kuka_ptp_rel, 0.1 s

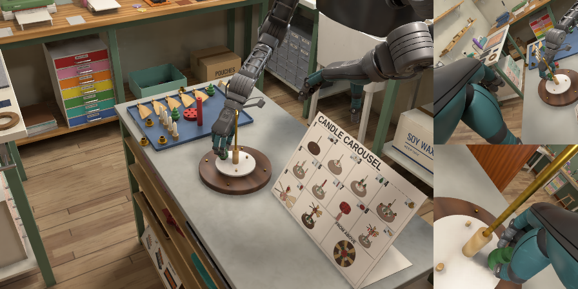R joints 0 24 -39 100 5 -45 15, 435 -82 75, 9 -1 -100, 86 50 7, 23, tips 15 28 125, 24 65 125, 6 66 126, -10 43 55. L joints 43 103 -48 120 137 -53 -62, 400 344 461, 7 -16 -98, -40 90 -18, 96, tips 15 12 123, 21 -106 124, 4 -106 125, -13 -107 122. Torso joints 686. Base. Camera 1013 968 956, -38 -72 -58, -88 47 -1

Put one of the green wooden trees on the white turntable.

R: PTP_REL {A1 0.50, A2 0.41, A3 -0.68, A4 0.11, A5 -0.08, A6 -0.14, A7 0.83}
R: GRIP(30.4)
R: SET_thumb({thumb_x -0.1, thumb_y -2.7, thumb_z 0.3})
R: SET_index({index_x 0.2, index_y 2.4, index_z 0.2})
R: SET_middle({middle_x 0.0, middle_y 2.4, middle_z 0.3})
L: PTP_REL {A1 -0.03, A2 -0.03, A3 -0.04, A4 -0.02, A5 -0.03, A6 0.05, A7 -0.04}
